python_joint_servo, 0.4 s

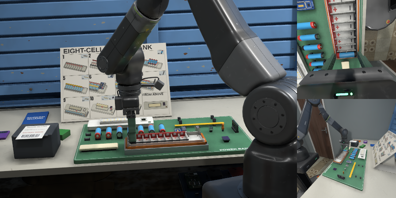R joints -32 45 90 0 46 -45, 511 200 63, 0 0 -100, -97 22 0, 70. Torso joints 474. Camera -613 470 476, 93 -27 -26, -29 -96 -4
arm.servo_j([-0.550, 0.779, 1.569, -0.003, 0.795, -0.792])
arm.gripper.move(0.070)
torso.move(0.474)

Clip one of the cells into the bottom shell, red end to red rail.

arm.servo_j([-0.550, 0.764, 1.566, -0.003, 0.814, -0.792])
